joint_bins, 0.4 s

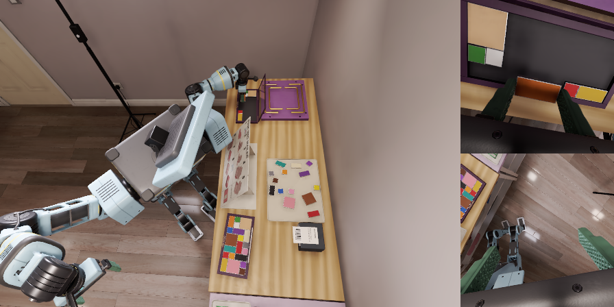R joints 25 134 31 89 138 -111 21, 358 -398 530, 0 0 -100, 0 -100 0, 110. L joints -47 18 89 92 75 -95 -27, -155 679 82, 1 -1 -100, 68 -73 1, 58. Torso joints 413. Base. Camera 690 -109 1310, -41 30 -86, 69 72 -7

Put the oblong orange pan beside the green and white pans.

128 128 128 129 128 128 128 255 143 131 122 93 113 140 99 124 129 128 128 128
